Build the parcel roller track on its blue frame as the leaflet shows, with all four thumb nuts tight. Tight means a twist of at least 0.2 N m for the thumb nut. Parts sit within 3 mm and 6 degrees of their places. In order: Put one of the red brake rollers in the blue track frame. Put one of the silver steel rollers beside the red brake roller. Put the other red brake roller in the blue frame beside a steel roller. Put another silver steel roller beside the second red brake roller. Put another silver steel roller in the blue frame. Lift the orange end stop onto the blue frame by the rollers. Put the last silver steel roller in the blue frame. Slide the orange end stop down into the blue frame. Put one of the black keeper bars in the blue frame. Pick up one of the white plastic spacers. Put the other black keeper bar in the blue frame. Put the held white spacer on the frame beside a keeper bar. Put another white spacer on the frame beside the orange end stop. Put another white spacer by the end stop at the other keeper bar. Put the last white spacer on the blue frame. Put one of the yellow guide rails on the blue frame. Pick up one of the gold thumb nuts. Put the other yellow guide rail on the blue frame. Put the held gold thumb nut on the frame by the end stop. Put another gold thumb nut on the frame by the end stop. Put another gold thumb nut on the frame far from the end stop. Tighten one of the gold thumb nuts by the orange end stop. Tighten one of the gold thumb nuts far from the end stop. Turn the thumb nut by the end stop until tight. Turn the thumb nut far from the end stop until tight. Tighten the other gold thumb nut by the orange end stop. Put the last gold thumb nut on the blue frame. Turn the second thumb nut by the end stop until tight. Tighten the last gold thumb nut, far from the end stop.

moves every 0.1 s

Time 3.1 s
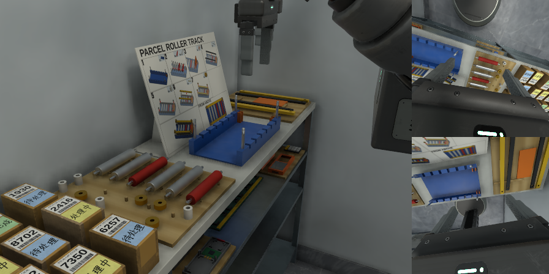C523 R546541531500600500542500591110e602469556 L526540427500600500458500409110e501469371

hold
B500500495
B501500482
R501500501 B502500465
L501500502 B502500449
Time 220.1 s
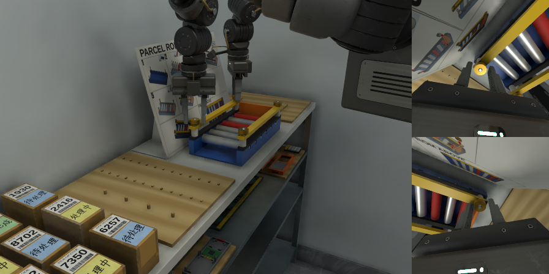C523 R526587535500600500479500598036e584493538 L493586476500600500599500510036e476489424

R500500500500434500500 L501500500500433500500
R500499500500439500500 L500500500500438500500
R500499500500459500500 L500499500500458500500
R500499500500482500500 L500500500
hold
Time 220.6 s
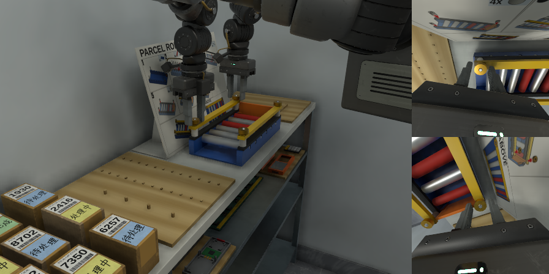C523 R526587535500600500421500562036e583488536 L493586476500600500569500573036e475493423

hold
hold
R500501499500476500500e500504502 L500499499500475500500
R499501499500451500500e500505502 L500499499500450500500
R499501500500436500500e500503501 L500499499500435500500e500499500
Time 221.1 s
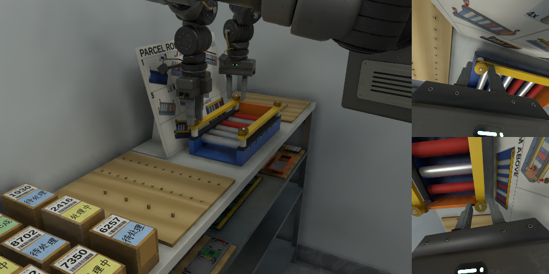C523 R526587535500600500404500526036e583489536 L493586476500600500534500594036e475494423

R500500501500435500500e500500499 L500500500500434500500e501497502
R501499500500434500500e499497498 L500499500500434500500
R501499499500434500500e500499499 L501500500500434500500e499503500
R500500499500434500500e499501500 L500500500500433500500e501498501
R499501499500434500500e499503500 L500500500500432500500
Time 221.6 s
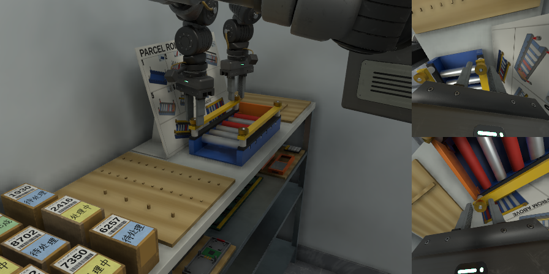C523 R526587535500600500432500426036e583489536 L493586476500600500431500573036e475493423

R500500500500434500500e500502500 L501499501500433500500e499501500
R501500500500434500500 L501500500500433499500e501499501
R501499500500434500500e500497499 L500500499500434499500
R501499500500438500477e500502501 L500500499500433500500
R501500500500461500500 L500500500500433500500
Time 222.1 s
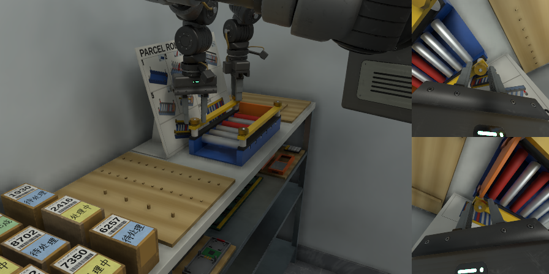C523 R526587535500600500531500405028e583489536 L493586476500600500405500470036e475494423

R500500500500490500500 L500500500500438500477e499507500
R501501500500523500500 L500500501500461500500
R500501500500545500500 L500499500500490500500
R500501500500556500500 L500499500500525500500
R500501500500560500500 L500499500500550500500
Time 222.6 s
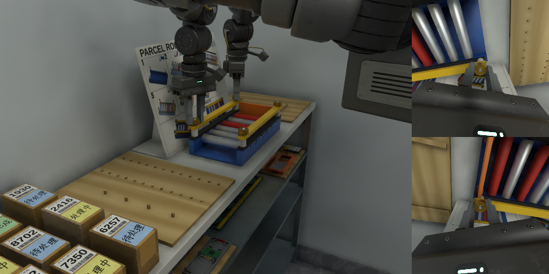C523 R526587535500600500480500402026e584493538 L493586476500600500415500448025e474495423

R500501500500561500500 L500499500500564500500e503489502
R500501501500561500500 L500500500500567500500
R500501501500561500500e501508503 L500500500500567500500
R500501501500560500500e501501501 L501500500500566500500
R500501501500560500500 L501500500500567500500
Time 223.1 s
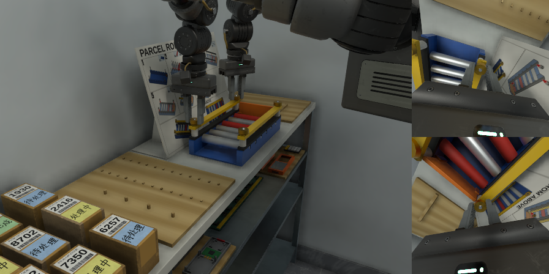C523 R526587535500600500407500463026e584497539 L493586476500600500415500553025e476491424

R501501501500560500500e501501502 L501500500500568500500e505489504
R501501501500560500500e501499501 L501500500500567500500
R501501500500560500500e500498500 L501500500500567500500
R501501500501560500500e500500500 L501499500500566500500
R501501500501560500500e500501500 L501499500500567500500
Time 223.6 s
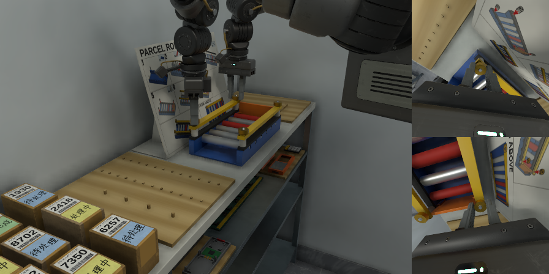C523 R526587535500600500418500558026e584498540 L493586476500600500510500599024e478486425

R501501500500558500500e500501500 L501499500500567500500
R501501500500554500500e500500500 L501500500500566500500e502497502
R501501500500553500500e500500500 L501499500500566500500
R502501499500550500500 L501499501500563500500e500499500
R501501499500534500500e501501501 L501499501500543500500
